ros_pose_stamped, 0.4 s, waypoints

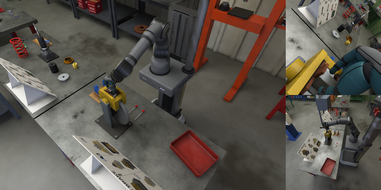R 505 2 292, 0 0 -100, -1 -100 0, 18, tips 13 18 105, 13 61 105, 5 37 62. Base. Camera 904 569 987, -51 -44 -74, -65 76 0
pose: {position: {x: 0.5045, y: 0.0022, z: 0.2922}, orientation: {x: -1.000, y: 0.006, z: 0.000, w: 0.001}}
gripper: {position: 0.0177}
thumb: {thumb_x: 0.0129, thumb_y: 0.0185, thumb_z: 0.1047}
index: {index_x: 0.0126, index_y: 0.0606, index_z: 0.1051}
middle: {middle_x: 0.0052, middle_y: 0.0369, middle_z: 0.0623}
base: {forward: 0.0000, left: 0.0000, turn_left: 0.000}

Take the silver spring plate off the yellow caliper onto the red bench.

pose: {position: {x: 0.5045, y: 0.0022, z: 0.2822}, orientation: {x: -1.000, y: 0.003, z: 0.000, w: -0.001}}
gripper: {position: 0.0145}
thumb: {thumb_x: 0.0129, thumb_y: 0.0225, thumb_z: 0.1047}
index: {index_x: 0.0125, index_y: 0.0586, index_z: 0.1050}
middle: {middle_x: 0.0050, middle_y: 0.0363, middle_z: 0.0624}
base: {forward: -0.0003, left: 0.0000, turn_left: 0.000}
